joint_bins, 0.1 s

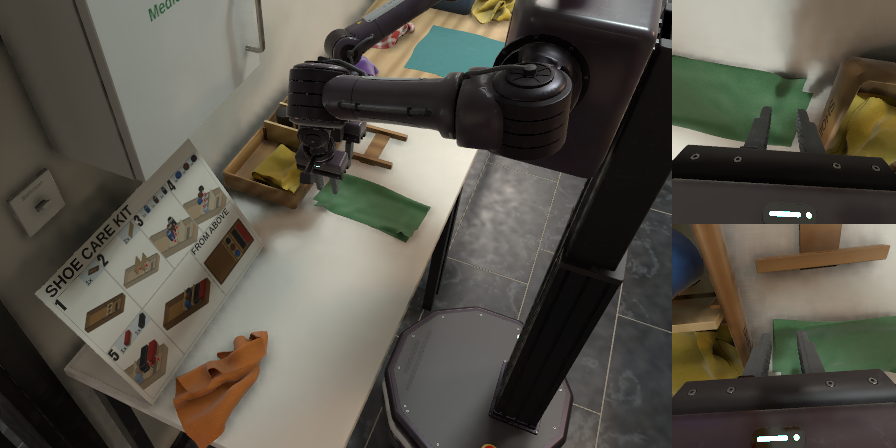R joints 65 31 -98 74 -60 -5 40, 484 -125 807, -6 18 -98, -100 -1 5, 30. L joints 80 2 -127 68 -42 10 73, 475 -33 807, -5 -20 -98, 100 2 -5, 29. Torso joints 824. Base. Camera 53 876 1781, 27 -61 -74, -91 -40 0

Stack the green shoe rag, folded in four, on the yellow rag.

128 128 128 128 128 128 128 69 126 128 131 125 125 128 125 68 127 128 128 128
